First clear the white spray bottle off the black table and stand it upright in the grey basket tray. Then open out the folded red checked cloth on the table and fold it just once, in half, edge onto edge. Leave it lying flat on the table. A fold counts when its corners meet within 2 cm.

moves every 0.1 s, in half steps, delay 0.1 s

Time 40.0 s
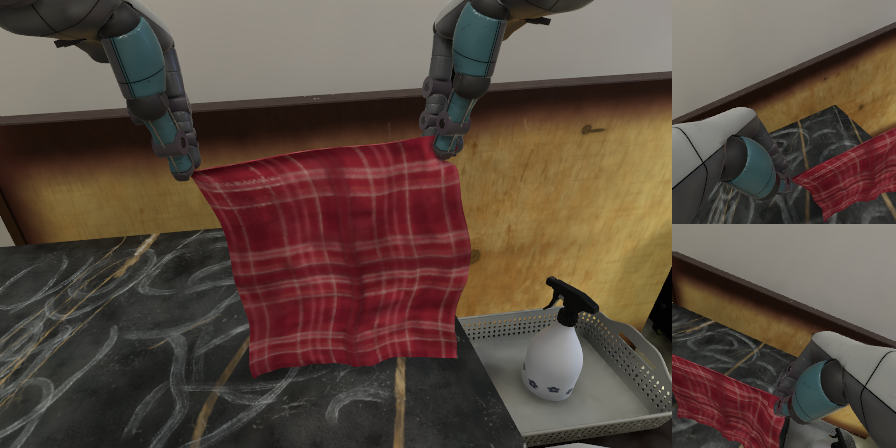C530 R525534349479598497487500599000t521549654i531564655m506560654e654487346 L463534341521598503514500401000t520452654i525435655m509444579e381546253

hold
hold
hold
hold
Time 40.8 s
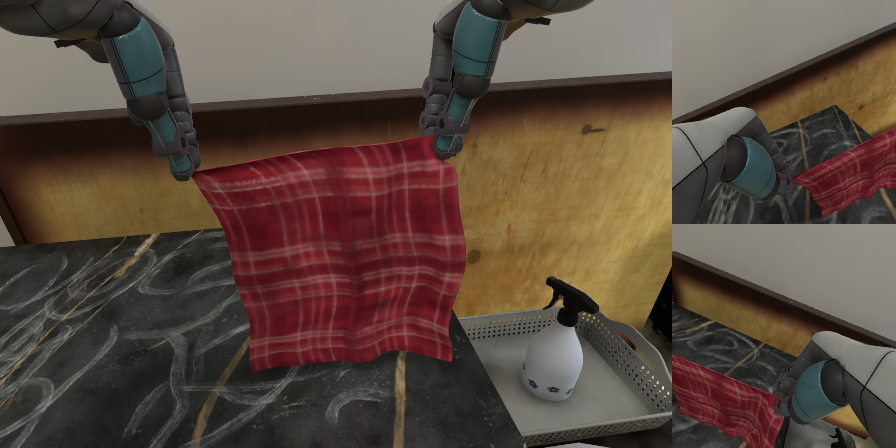C530 R525534349479598497487500599000t521549654i531564655m506560654e654487346 L463534341521598503514500401000t520452654i525435655m509444579e381546253

hold
hold
hold
R499514508500500497500 L497514510500500503500
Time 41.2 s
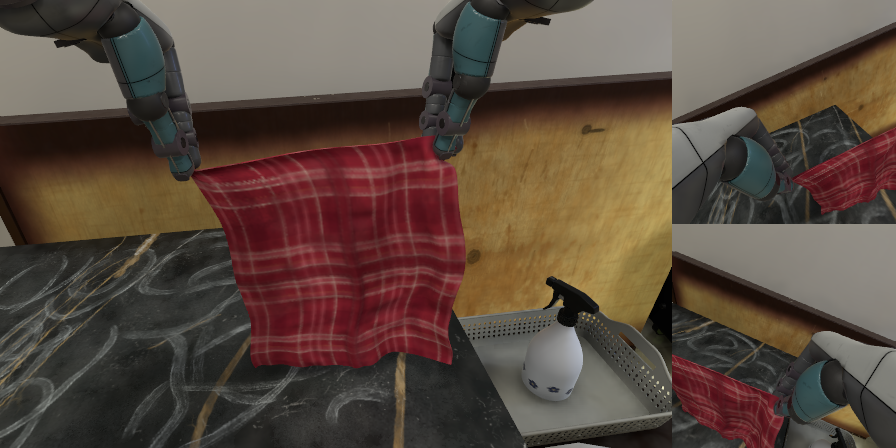C530 R525534349479598497487500599000t521549654i531564655m506560654e654487346 L463534341521598503514500401000t520452654i525435655m509444579e381546253

R496530521 L497532522501500504500
R492548542501500494500 L495550542499502506500
R490558561 L492558560499502506500
R489558580500500497500e494538518 L486558580
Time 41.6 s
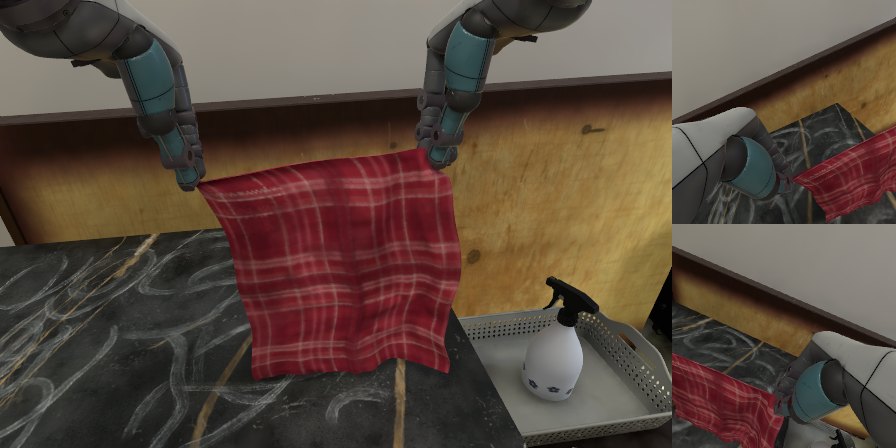C530 R524539353481598498487500599000t521549654i531564655m506560654e653490348 L463539345519598502513500401000t520451654i525435655m509444579e382548254

R489552593e497538515 L485550591
R489546598e498536514 L486546595
R489546598 L487546597
R489552596 L486554595
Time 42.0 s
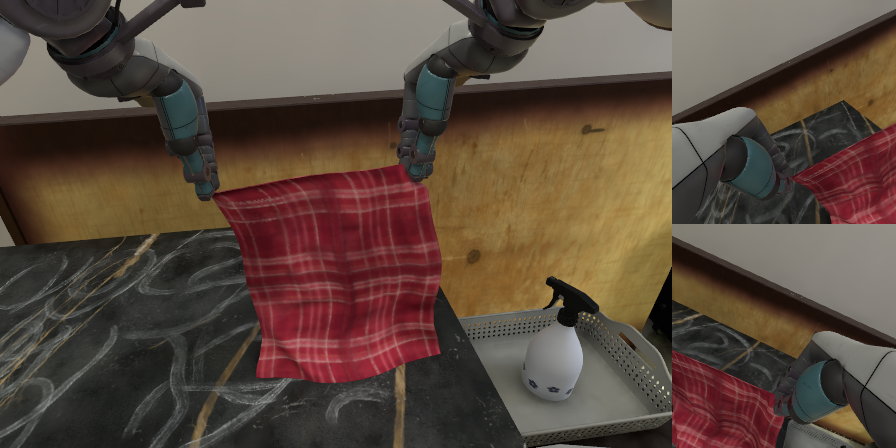C530 R522549371483599497486501599000t521549654i531564655m506560654e651497352 L460549362518598501513499401000t520451654i525435655m509444579e385556264

R489560593 L485560591
R489570586 L486568582
R489574580 L488574578
R491578576e487544516 L488578576
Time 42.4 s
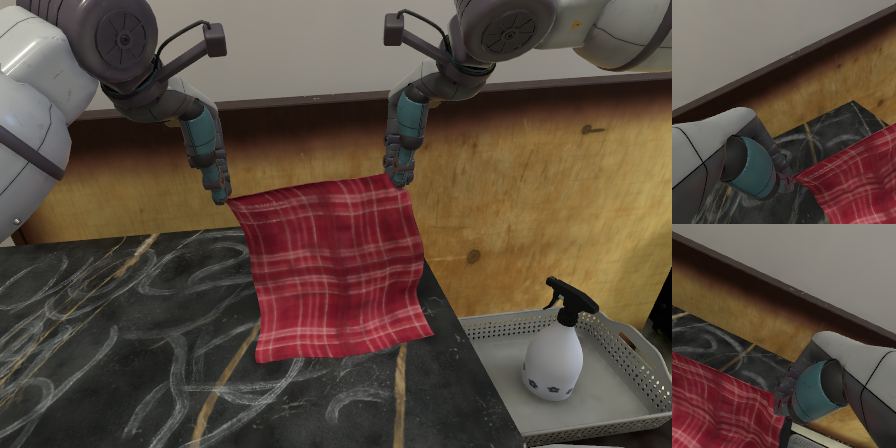C530 R519561389483599497486501599000t522549654i531564655m506560654e649507356 L458561381518598501513499401000t520451654i525435655m509444579e390564274

R493580575e483544514 L487580574
R493582575e483546514 L487580574e519532521
R491582576e481550515 L487582574
R491580576e480546513 L486580572
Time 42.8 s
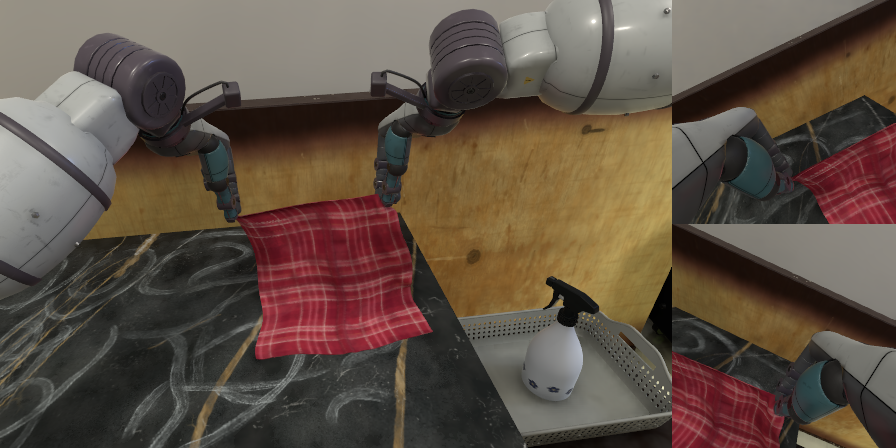C530 R517577404483599497486501599000t522549654i531564655m506560654e645516359 L456577396518598501513499401000t520451654i525435655m509444579e395572279

R491582573 L487582571
R491578576 L487578574
R493580575 L488578576
R494570573 L489568573
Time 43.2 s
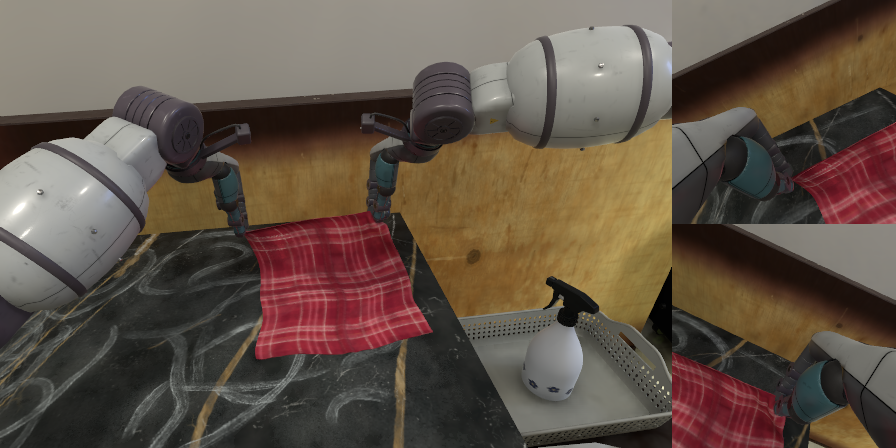C530 R515593419483599497486501599000t522549654i531564655m506560654e640525362 L454593411518598501513499401000t520451654i525435655m509444579e401578286

R493560569 L489558567
R492548565 L488546563
R493542562 L489542560
R495534552 L490534551502498503500
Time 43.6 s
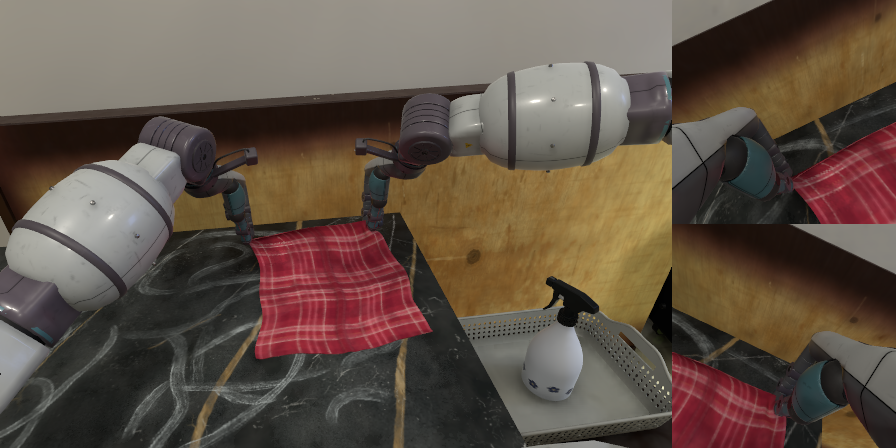C530 R513605433483598497486501599000t522549654i531564655m506560654e633533364 L452605425518598501513499401000t520451654i525435655m509444579e408583294

R497526541 L493526539
R500514523 L493512521
hold
R501500502
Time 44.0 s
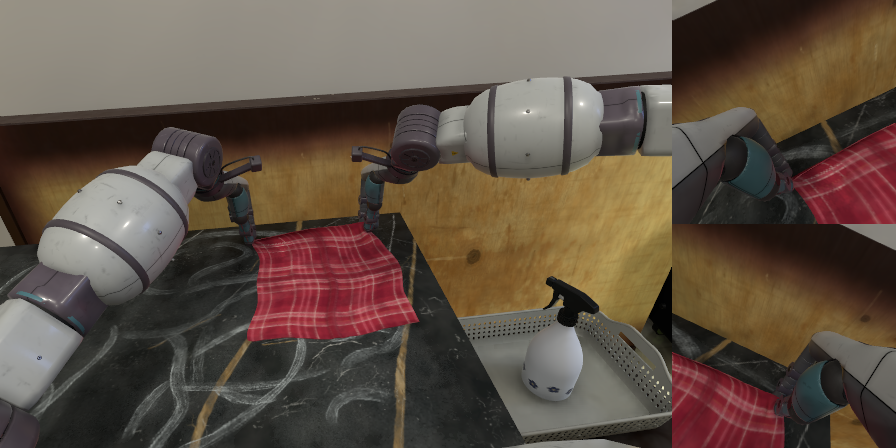C530 R512611442483598497486501599000t522549654i531564655m506560654e628537365 L451611433517599501513499401000t520451654i525435655m509444579e412585299

hold
hold
hold
L497500500
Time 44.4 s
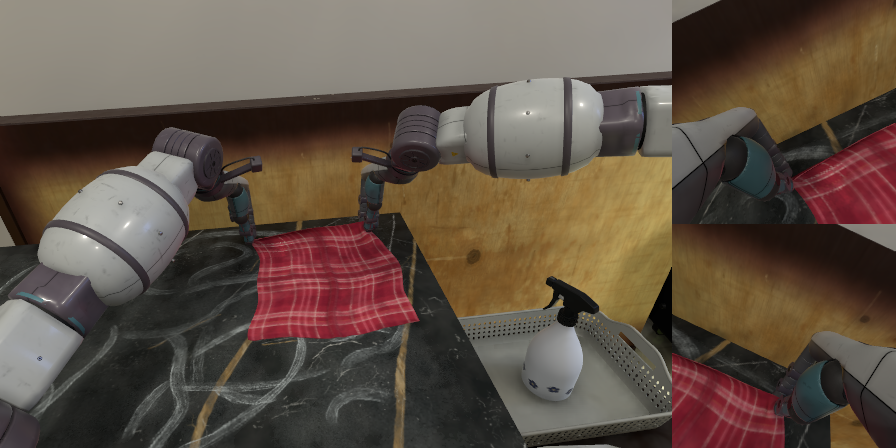C530 R512611442483598498486500599000t522549654i531564655m506560654e628537365 L451611433517599502513500401000t520451654i525435655m509444579e412585299

hold
hold
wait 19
R504488489e507486499 L498490491
R507476477503500500500 L499480480503500500500e481492482
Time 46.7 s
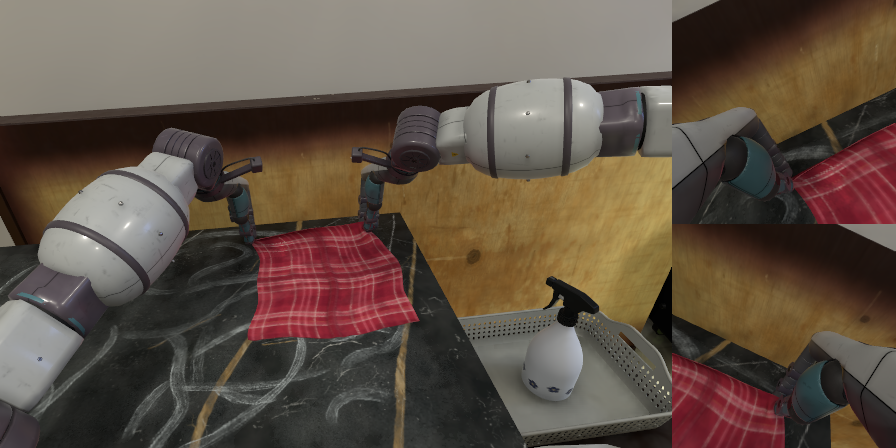C530 R512611442483598498486500599000t522550654i531564655m506560654e628537365 L451611433517599502514500401000t520451654i525435655m509444579e412585299

R511456459506502501500 L504464463506500501500e472490468
R512446442507502499500 L509452450507500502500e468488459
R514438430508502501500 L511446440507498502500e464488455
R517438425508500501500 L509446434507498499500
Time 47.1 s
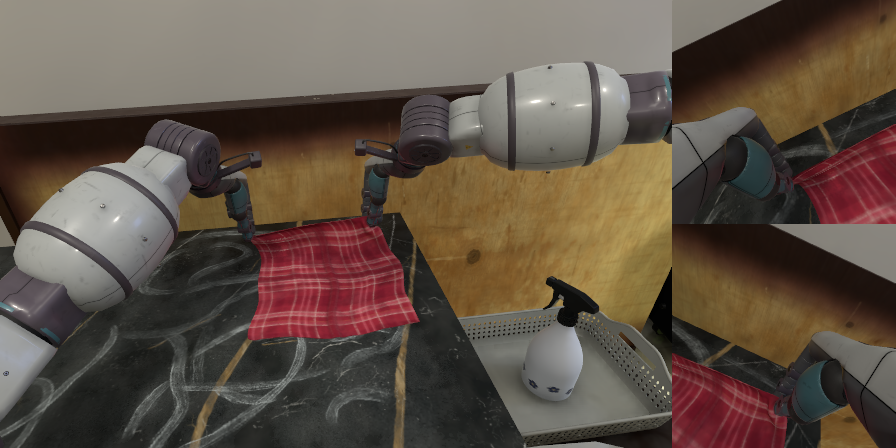C530 R514602432482598502488495599000t522550654i531564655m506560654e634532364 L452604426516599506514504401000t520451654i525435655m509444579e408584293

R518442420508500501500 L513446429508498501500
R519442414508502501500 L513446423511498501500
R520452405508502501500 L514452418511498501500
R519460401511502501500e532474485 L514464415511498501500
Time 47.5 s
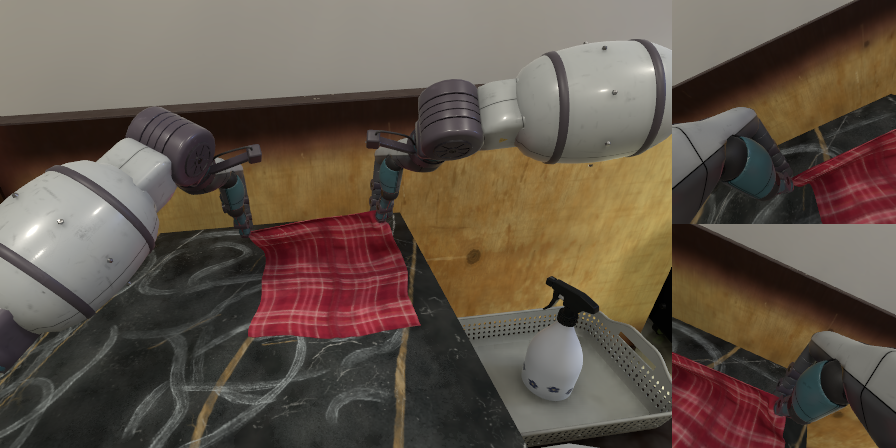C530 R517590416481598510489488599000t522550654i531564655m506560654e643526361 L455593411515598514516512402000t520451654i525435655m509444579e400581283

R520488400513502500500 L514492415515498503500
R520516400513502500500 L514520415518498504500
R518538410513502500500 L513540423514498502500
R515550422513502500500 L512542434511500501500e475490420
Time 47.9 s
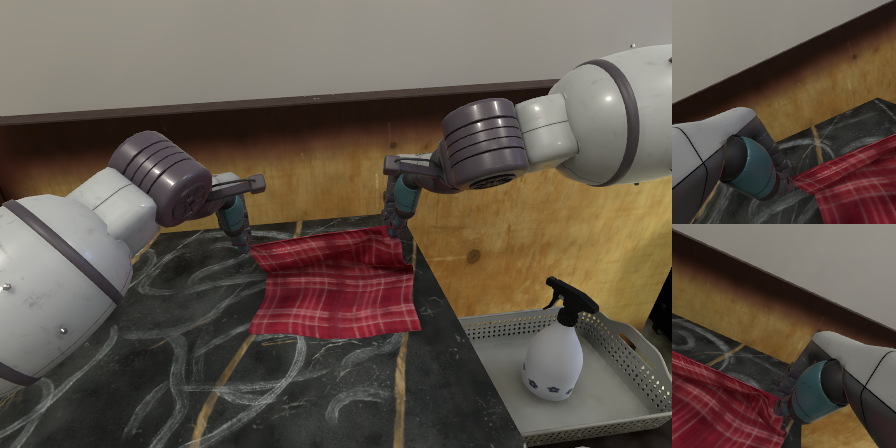C530 R521588396480596519491478597000t522550654i531564655m506560654e650524358 L458593394513596526517523404000t520451654i525435655m509444579e393579266

R513558436510502500500 L509546444508500501500e479486432
R512560447508502501500 L509544450507500502500
R509550463506502501500 L505536461506498501500
R506538472504500499500 L503526472
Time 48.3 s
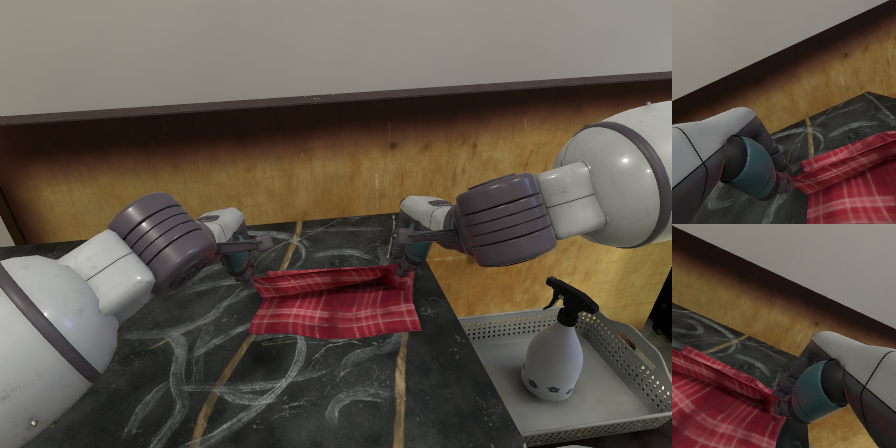C530 R523599384479594527492471595000t522549654i531564655m506560654e650532359 L461601384512594531518529406000t520451654i525435655m509444579e389578252

R503520485502500499500 L500514484501500502500
R501508494500500500500e498498501
hold
L498498501500500500500
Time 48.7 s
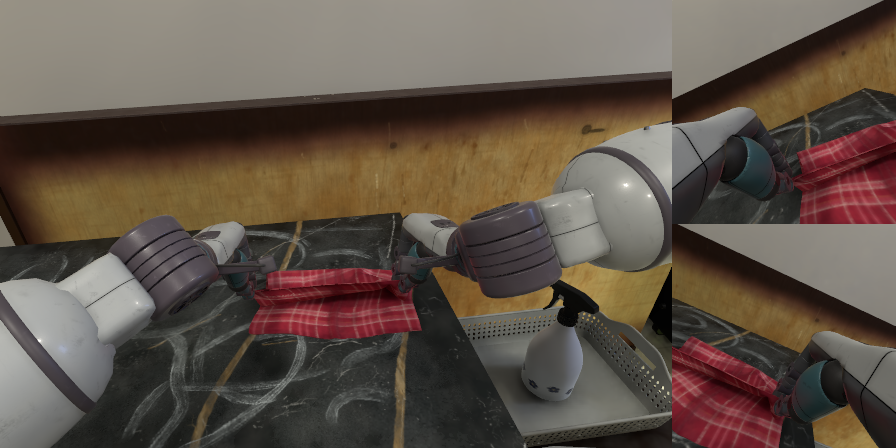C530 R524603381479594529493469595000t522550654i531564655m506560654e649536359 L461604381512594533518530406000t520451654i525435655m509444579e388577247

hold
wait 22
R502502499 L497500500
R503510490 L501506494500502500500
R504518482497500500500 L504514489500504500500
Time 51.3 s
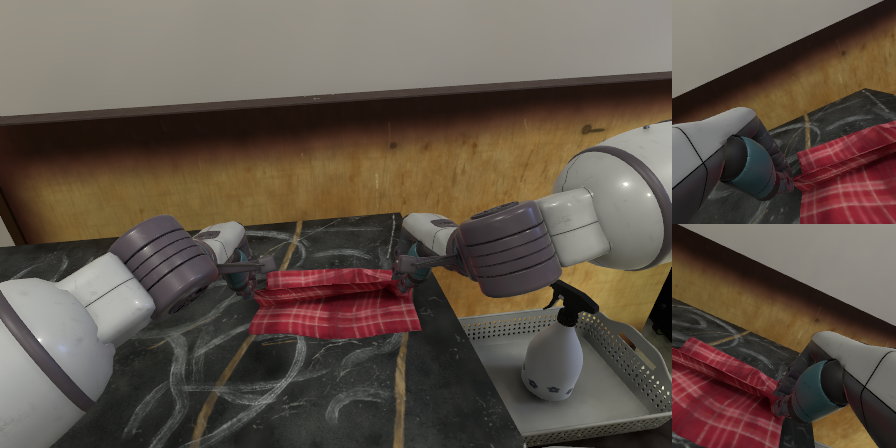C530 R524603381479594528493469595000t522550654i531564655m506560654e649535359 L461604381512594532518530406000t520451654i525435655m509444579e388577247

R506524475 L506520482500506500500
R506526472496498498500 L508524481498506501500
R506526472496498498500 L506522482497506500500
R505520478 L506518485
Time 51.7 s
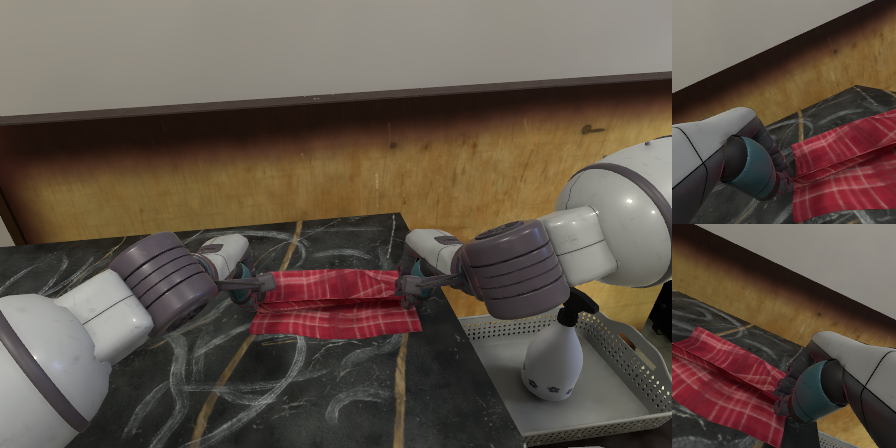C530 R525608376480594526492472596000t522550654i531564655m506560654e649538359 L463608377513594531514529405000t520451654i525435655m509444579e387577245

R502512486 L503510490
R501504494498500501500
hold
hold
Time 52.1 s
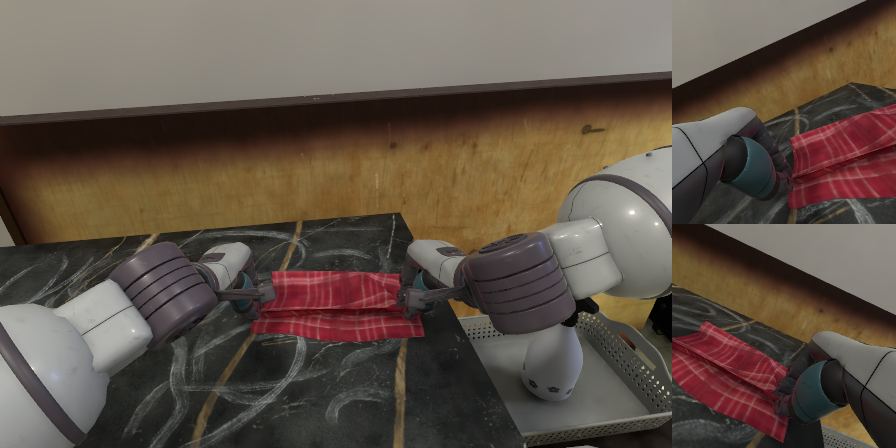C530 R525610373479595525492473596000t522550654i531564655m506560654e648540359 L463610376514594531513529405000t520451654i525435655m509444579e387576243

hold
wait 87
R506502498 L502502499
R511502494 L506502498
R512502493 L508502497
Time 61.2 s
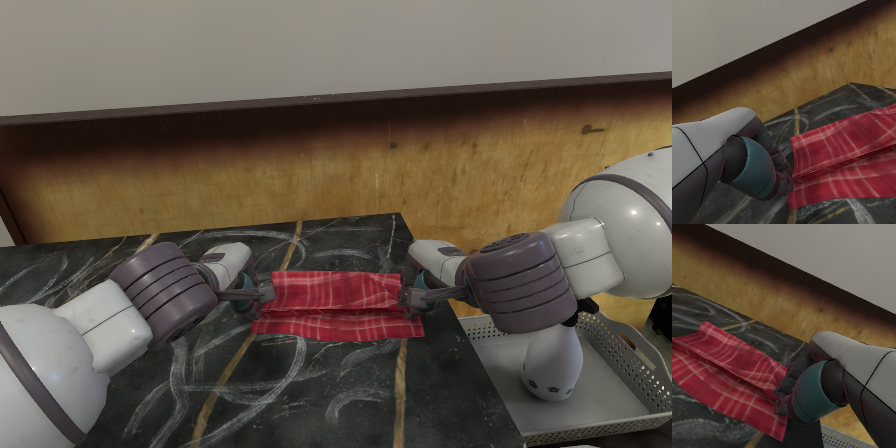C530 R526610373479595525492473596000t522550654i531564655m506560654e649540359 L464610376514594530513529405000t520451654i525435655m509444579e387576243

R511502494 L506502498
hold
hold
L499500498
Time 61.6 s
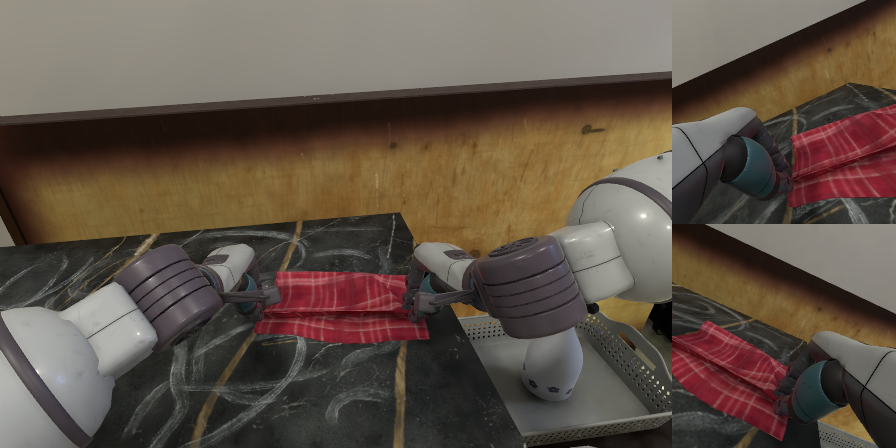C530 R527611372479595525492473596000t522550654i531564655m506560654e651541358 L465611375514594531513529405000t520451654i525435655m509444579e387577243

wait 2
Lt504477491i504521491m500501503
Lt502495497i500500499m500502509
Lt502508499i499489500m500501509
Lt502511499i499487500m500500508
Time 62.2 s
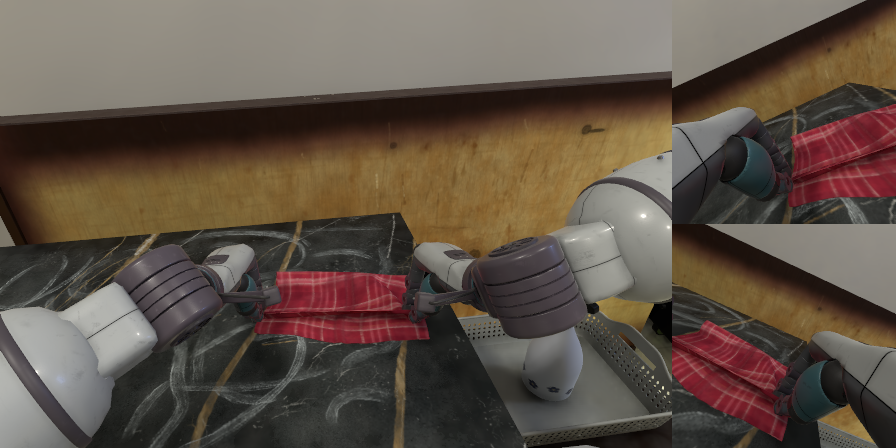C530 R527611372479595525492473596000t522550654i531564655m506560654e651541358 L465611375514594531513529405000t520451654i525434655m509445582e387577243

Lt501512500i498488499m500500507
Lt500506500i499495499
Lt500501500i500499500m500500503
Li500501500
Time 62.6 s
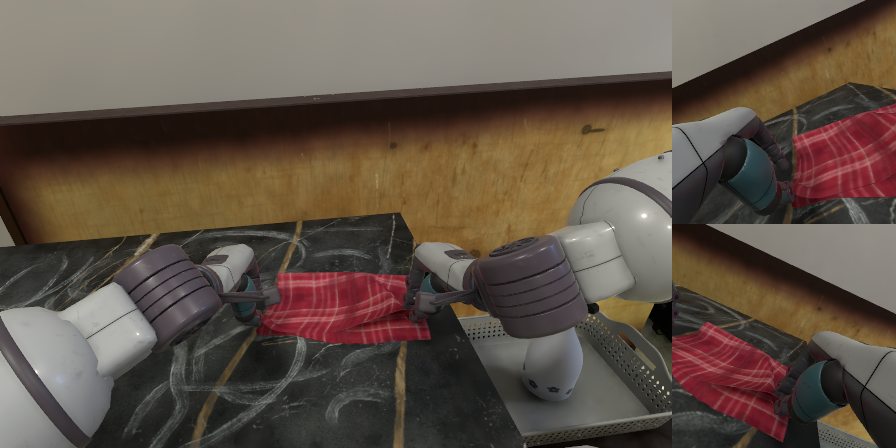C530 R527611372479595525492473596000t522550654i531564655m506560654e651541358 L465611375514594531513529405008t521462653i523421654m509446592e387577243

hold
L497498500i500501500
L490490497
L481480495
L474470490
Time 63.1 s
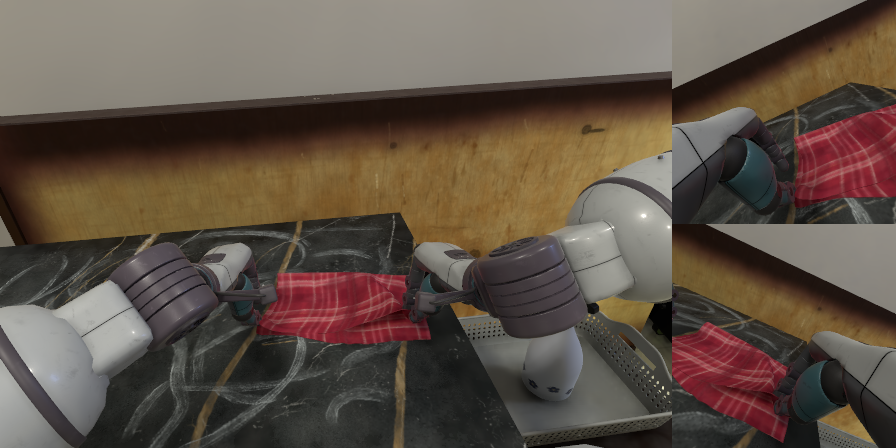C530 R527611372479595525492473596000t522550654i531564655m506560654e651541358 L463609375514594530513529405007t522462653i523422655m509446593e387576243

L469464486
L461456483
L451444480
L442432475
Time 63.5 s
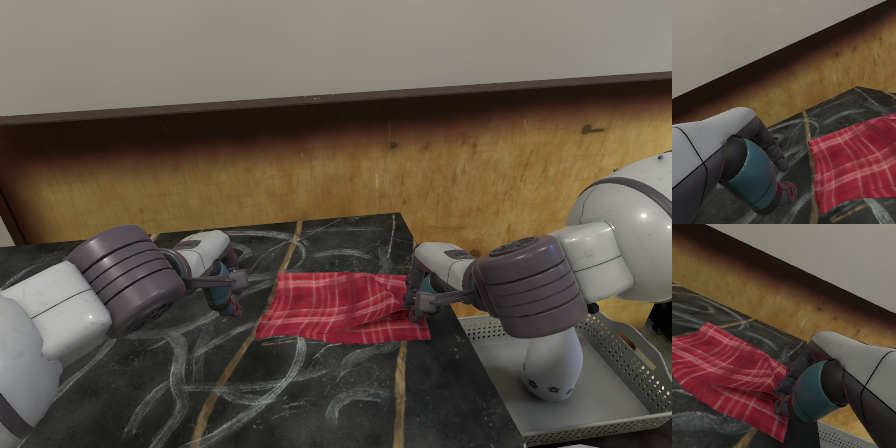C530 R527611372479595525492473596000t522550654i531564655m506560654e651541358 L456601372514594531513529405007t522461653i523422655m509446593e383565238

L438424473
L438426473
L443434473
L457448481
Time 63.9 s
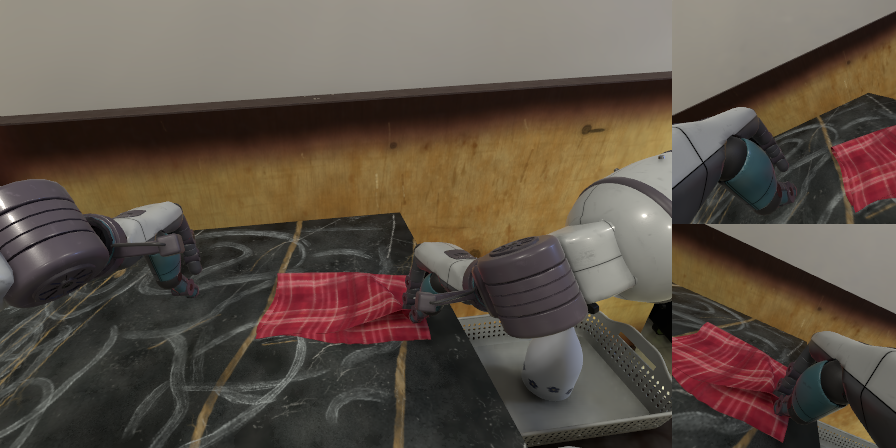C530 R527611372479595525492473596000t522550654i531564655m506560654e651541358 L444587366514594531513529405007t521461653i523422655m509446593e379538227

L470466488e507428474
R500500500 L483484495
hold
hold
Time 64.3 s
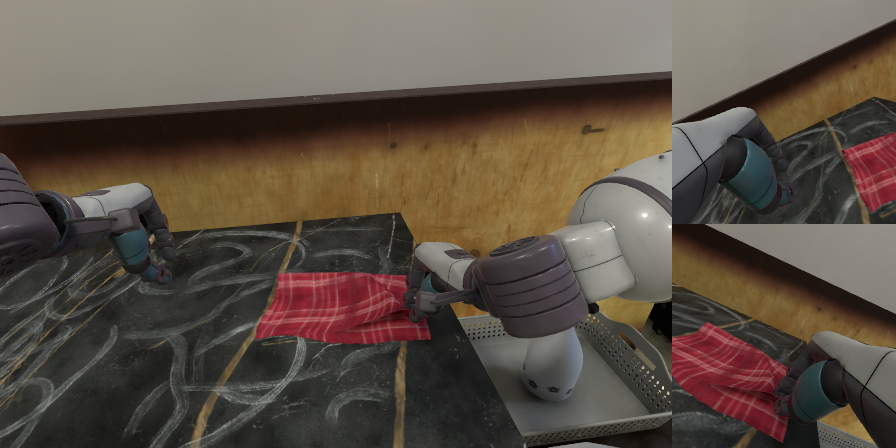C530 R527610372479595525492473596000t522550654i531564655m506560654e651540358 L438580364514594531513529405007t521461653i523422655m509446593e380520221

hold
hold
hold
L500500500
R500500500
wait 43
Rt503530487i498479491m501492495
Rt501519492i498489495m500500497
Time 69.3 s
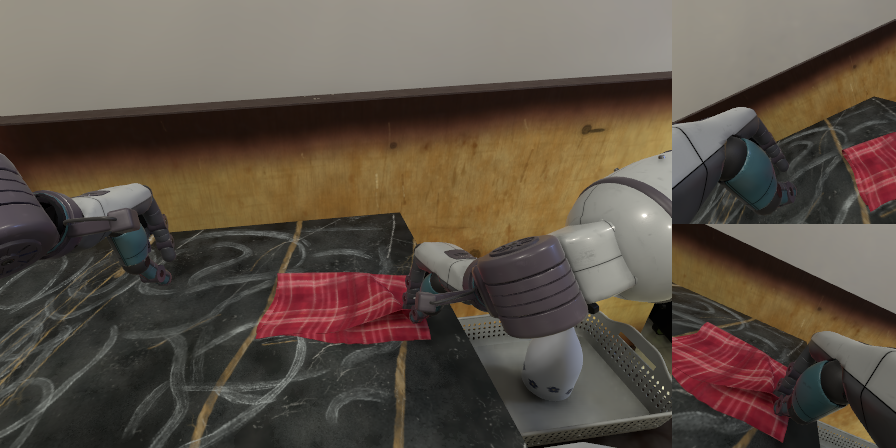C530 R527611372479595525492473596000t522550654i531564655m506560654e651541358 L438581364514594530513529405007t521461653i523422655m509446593e380520221

Rt500500498i500504499m499511500
Rt500490499i502509499m499515500
Rt500487500i501513499m500516501
Rt500487501i500512500m500510501
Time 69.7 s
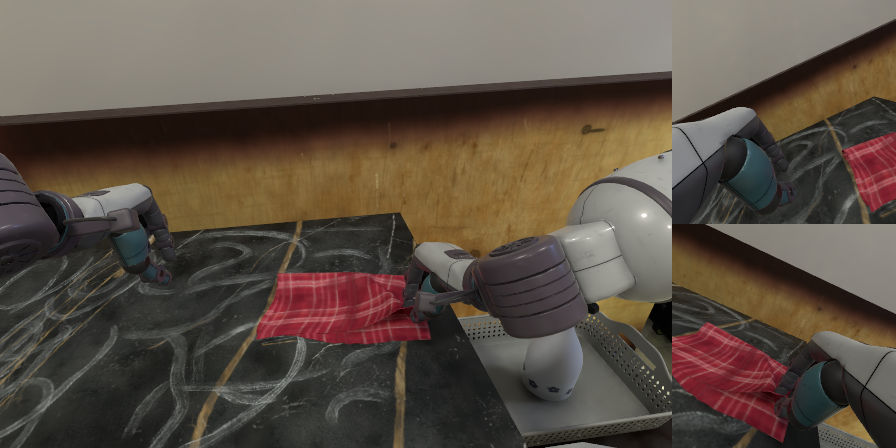C530 R527611372479595525492473596004t521546653i530570654m506571654e651541358 L438581364514594530513529405007t521461653i523422655m509446593e380520221

Rt500495500i500506500m500504500
Ri500501500
Rt500501500i500498500m500499500
Rt500501500
R504496499
R513486497
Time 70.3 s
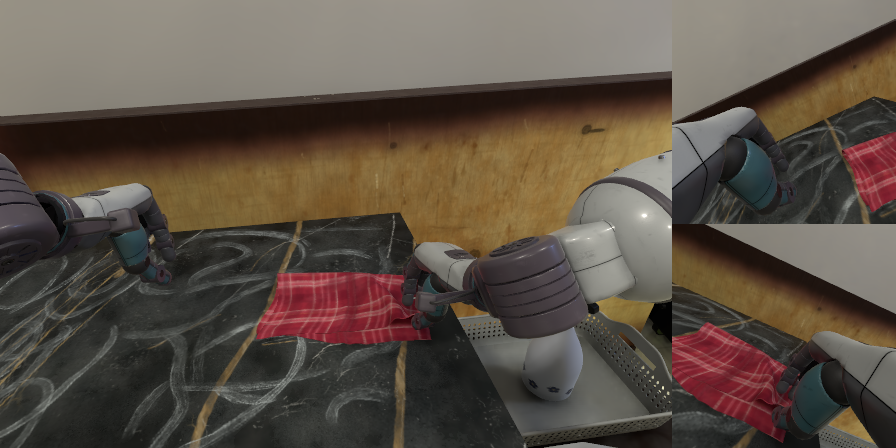C530 R527611372479595525492473596019t521538653i530578655m506577654e651541358 L438581364514594530513529405007t521461653i523422655m509446593e380520221

R523476497
R533468497
R542460498496500501500
R552444502491498502500e574454462
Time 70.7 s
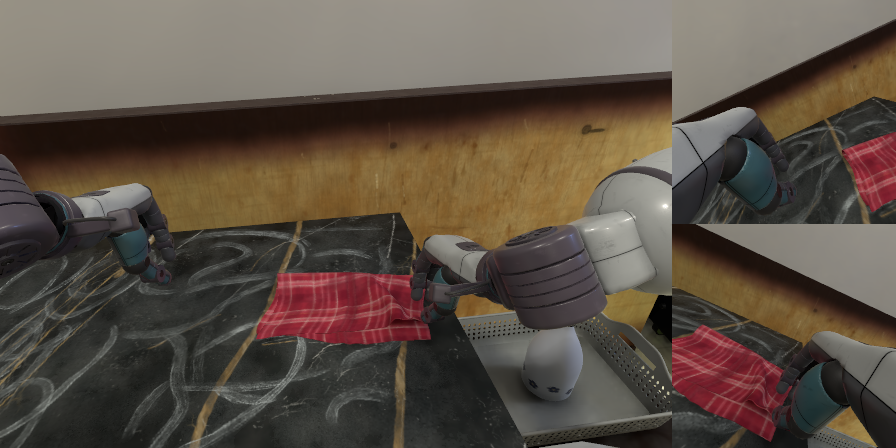C530 R532606371479595525492473596018t521538653i530577655m506577654e656538356 L438581364514594530513529405007t521461653i523422655m509446593e380520221

R562430504487496503500e586440447
R572420507484496502500
R576418506482496504500
R575418507482498504500
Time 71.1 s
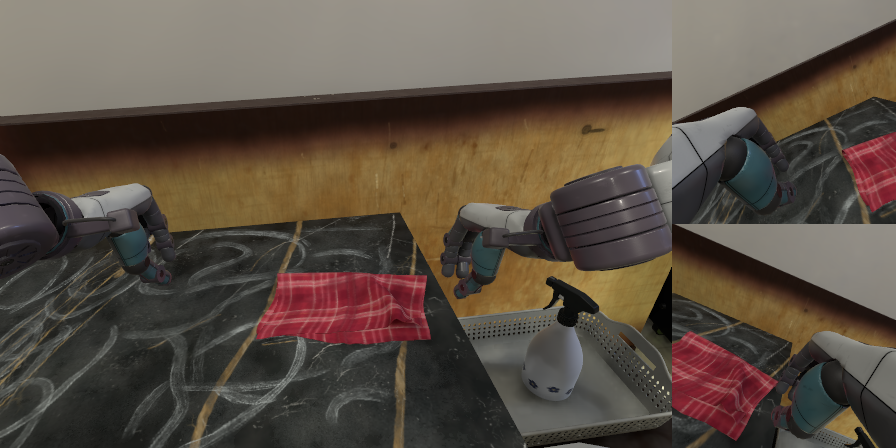C530 R544593372478596517490480598018t521539653i530577655m506577654e673527346 L438581364514594531513529405007t521461653i523422655m509446593e380520221

R566428506485498504500
R548444506488498501500e555470444 Le499502498
R531466504491498502500e536480461
R514484502
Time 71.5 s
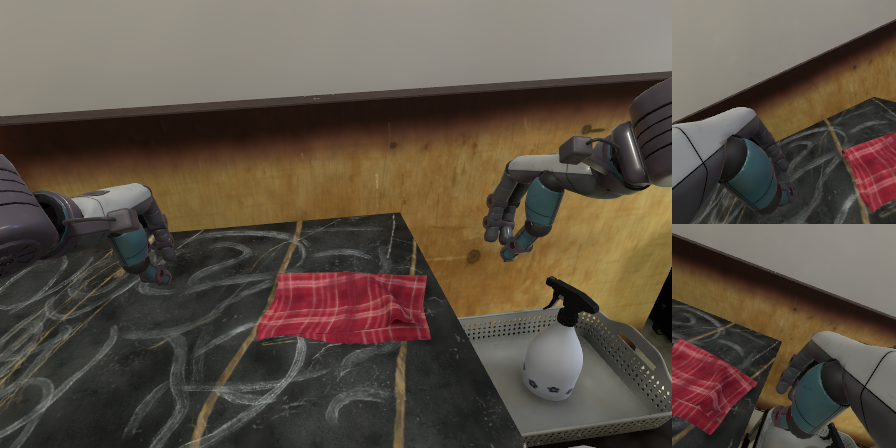C530 R557579372475597507489490599018t521539653i530577655m506577654e689520331 L438580364514594531513529405007t521461653i523422655m509446593e380520221

hold
hold
hold
R486508501500500497500t500502500i500498500m500498500
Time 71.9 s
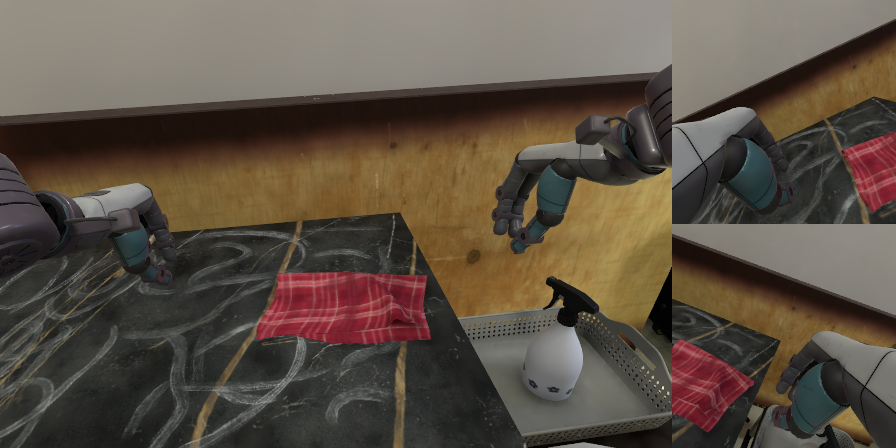C530 R559577372475597505489492599018t521539653i530577655m506577654e691519328 L438581364514594530513529405007t521461653i523422655m509446593e380520221

R472520500499500496500t500504500i500495500m500495500
R449536500498500491500
R432548501496500488500t500504500i500495500m500495500
R418556499496498485500t500504500i500495500m500495500e392500586
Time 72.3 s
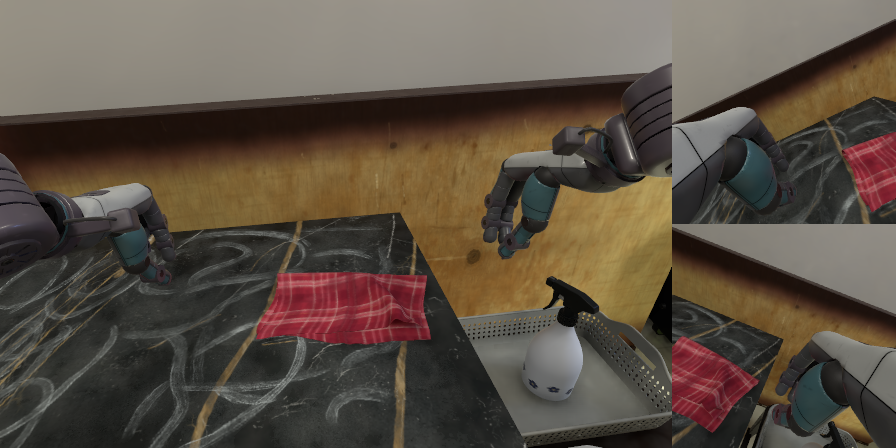C530 R554581372477597505489493599011t521542653i530573655m506573654e685519335 L438580364514594530513529405007t521461653i523422655m509446593e380520221

R413560497496498485500t500504500i500495500m500495500e384498582
R412560495496498485500t500504500i500495500m500495500
R413560497497500487500t500504500i500495500m500495500
R425560498497500487500t500504500m500497500
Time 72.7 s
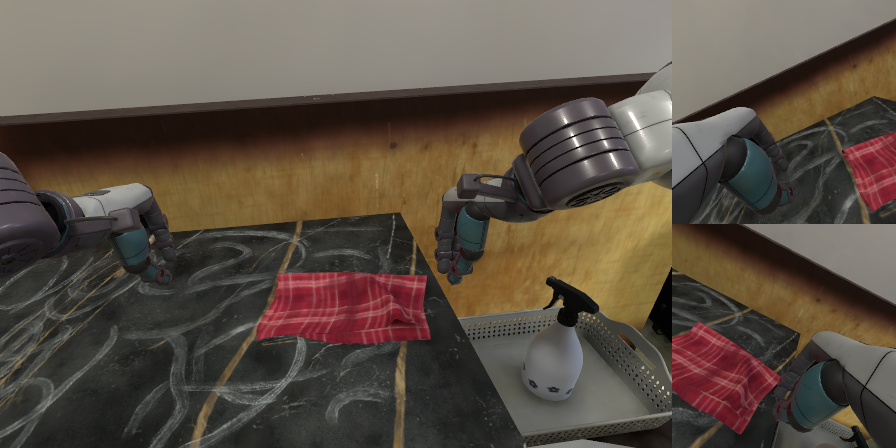C530 R537593372488599501487497599001t522546653i530568655m506568654e662520352 L438581364514594530513529405007t521461653i523422655m509446593e380520221

R440556499497500490500t500504500
R466552496t500501499i500498499
R489546496t500505498i500495498m500498499e475522510
R505538496t501508497i500493497m500497498
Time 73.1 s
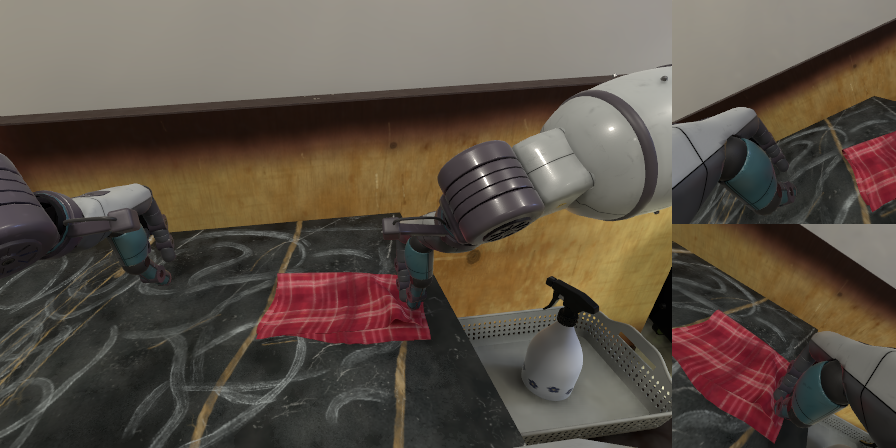C530 R525604371495600499487501599000t522549653i530565655m506565655e644525360 L438581364514594530513529405007t521461653i523422655m509446593e380520221

R505528496t500503499i500497499m500499499
R505524496
R505522496t500503499i499496499m500499500
R505514496t501507498i499493498m500498500
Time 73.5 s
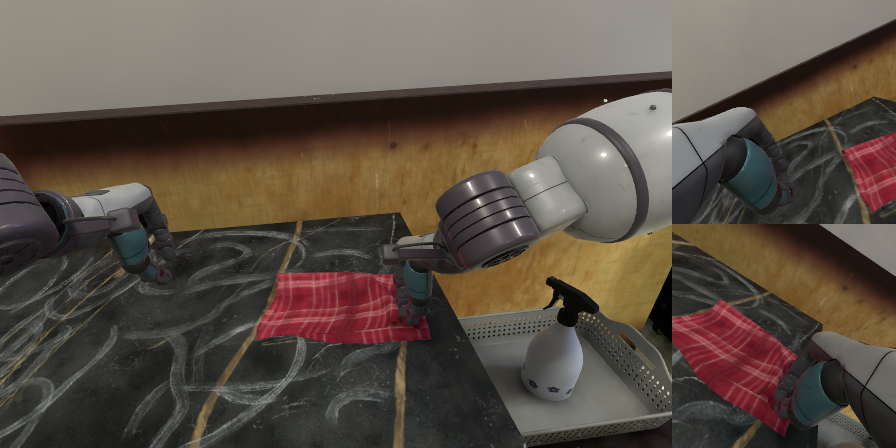C530 R525611371494600499487500599000t521550653i530564655m506563653e643528361 L438580364514594530513529405007t521461653i523422655m509446593e380520221

Rt501509498
Ri500493498
hold
Rm500498499
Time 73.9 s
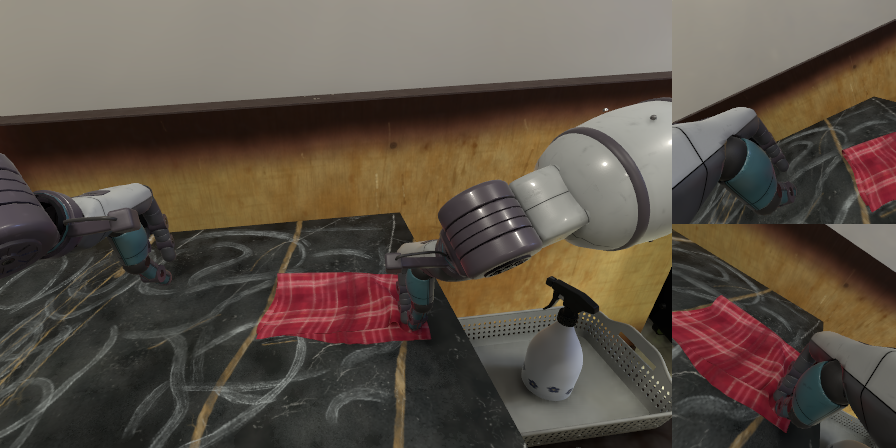C530 R526613370494600499487500599000t521550653i530564655m506562654e644529361 L438580364514594530513529405007t521461653i523422655m509446593e380520221

R503502500i499492497
R506504498
R508506497
R506504498t502509497
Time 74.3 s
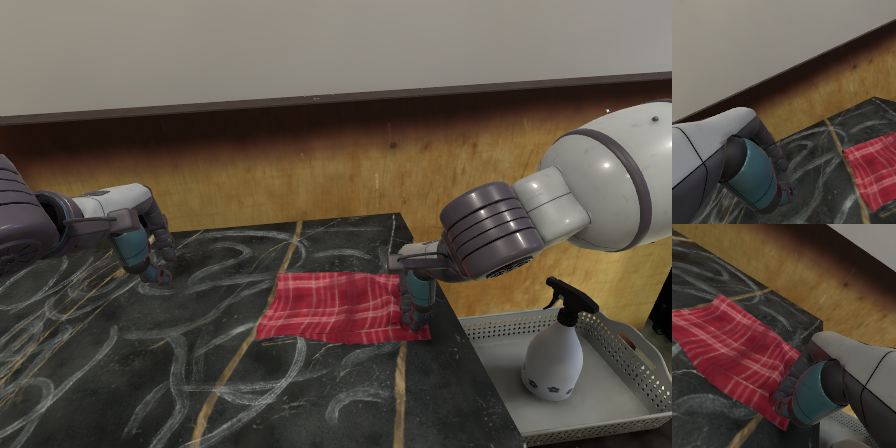C530 R526613370494600499487500599000t521550653i529563655m505561653e644530361 L438581364514594530513529405007t521461653i523422655m509446593e380520221

R503504498
hold
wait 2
R500504500
R502506499
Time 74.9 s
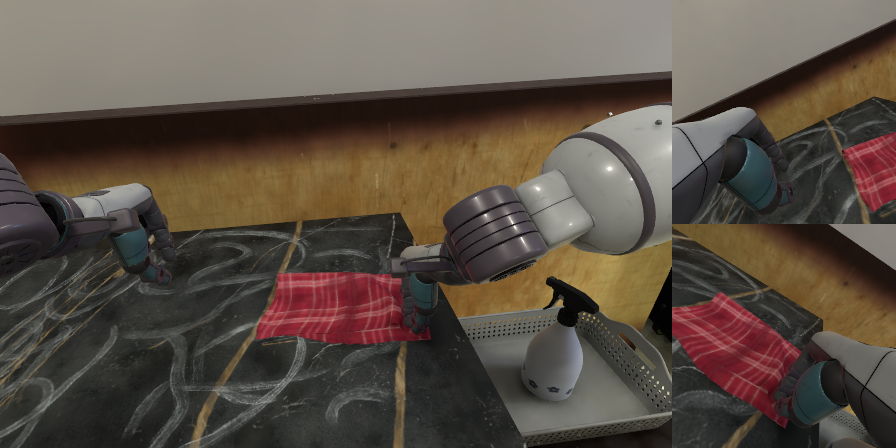C530 R527614370494600499487500599000t521550653i529563655m505561653e645530361 L438581364514594530513529405007t521461653i523422655m509446593e380520221

R502506499
hold
hold
R503490500
R503472500
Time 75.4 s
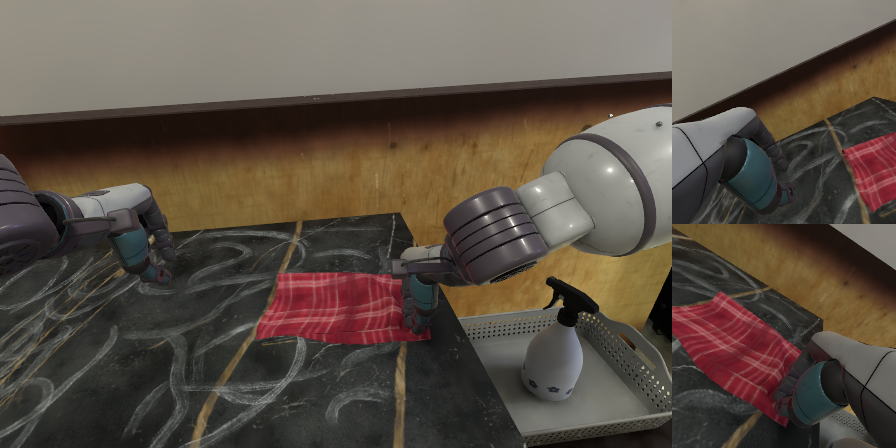C530 R527614369494600499487500599000t521551653i529563655m505561653e645531360 L438581364514594530513529405007t521461653i523422655m509446593e380520221

R503456500
R507446502
R521442507501500502500e536460484
R537440511501500504500t502506498i500495498m501501500
